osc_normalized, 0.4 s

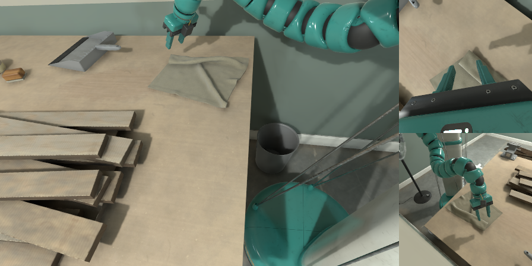R 703 149 916, 46 16 -87, 18 -98 -9, 50. Camera 14 465 1318, 55 -29 -79, -56 -82 -9

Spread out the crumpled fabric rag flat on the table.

[0.036, 0.009, -0.001, -0.004, -0.010, 0.009, 0.10]
